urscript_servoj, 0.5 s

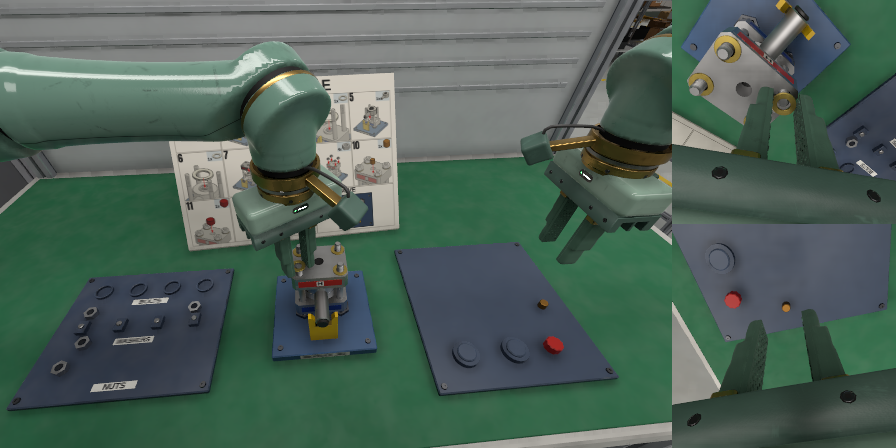R joints 125 59 -105 110 -113 111 -81, 469 -295 142, 0 0 -100, 100 8 0, 30. L joints 116 22 -96 104 -110 105 -97, 455 49 123, 0 0 -100, -57 82 0, 19. Torso joints 258. Base. Camera 184 0 431, 75 0 -67, 0 -100 0
servoj([2.1899, 1.0335, -1.8373, 1.9230, -1.9669, 1.9436, -1.4208]) # right
rq_move(186) # right
servoj([2.0220, 0.3772, -1.6709, 1.8093, -1.9168, 1.8260, -1.6964]) # left
rq_move(211) # left
set_torso([0.258])
set_base([0.000, 0.000, 0.0000])

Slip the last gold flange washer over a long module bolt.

servoj([2.0055, 0.3806, -1.6791, 1.8170, -1.9281, 1.8110, -1.6861]) # left
rq_move(225) # left
